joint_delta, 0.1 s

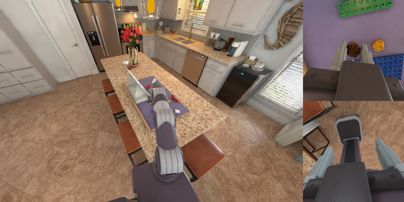R joints -15 1 6 125 0 48 15, 329 -114 1221, 0 0 -100, 0 -100 0, 94. L joints 81 65 12 54 -3 32 7, 143 784 989, 2 29 -96, 100 -7 0, 30. Torso joints 864. Base. Head 76 45. Camera -41 83 1743, 17 69 -71, 97 -24 0

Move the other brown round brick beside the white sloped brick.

R499500500500500500500500 L442485507511474500569471 B500500500
